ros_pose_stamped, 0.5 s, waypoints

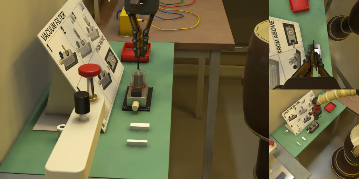R 477 290 136, 3 -3 -100, -99 -12 -3, 3. Camera 76 1458 616, 31 -84 -44, -94 -33 -1
pose: {position: {x: 0.4773, y: 0.2898, z: 0.1364}, orientation: {x: -0.749, y: 0.662, z: -0.022, w: 0.002}}
gripper: {position: 0.0026}

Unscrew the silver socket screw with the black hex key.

pose: {position: {x: 0.4891, y: 0.2939, z: 0.1345}, orientation: {x: -0.863, y: 0.505, z: -0.020, w: 0.006}}
gripper: {position: 0.0000}
